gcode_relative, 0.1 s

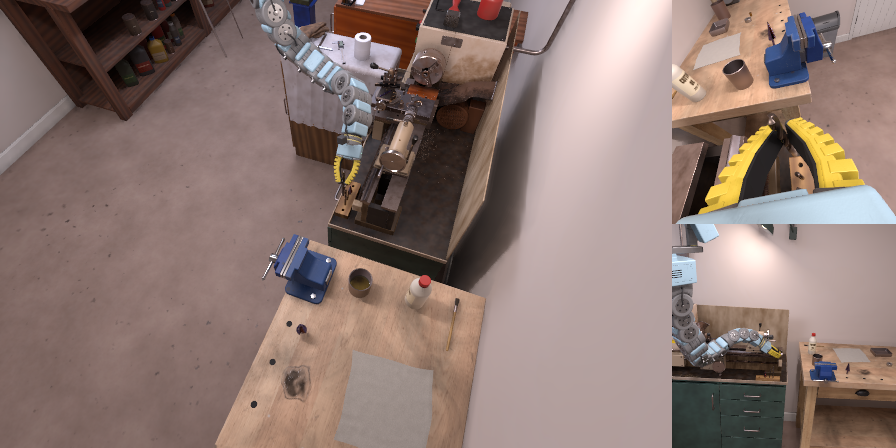R 761 -99 144, 54 -62 -58, -76 -66 0, 8. Base. Camera 1372 -533 1117, -43 29 -86, 55 83 0

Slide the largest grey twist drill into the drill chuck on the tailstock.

G91 G1 X-0.2 Y0.1 Z1.1 A0.0 B0.0 C0.0 S6.9
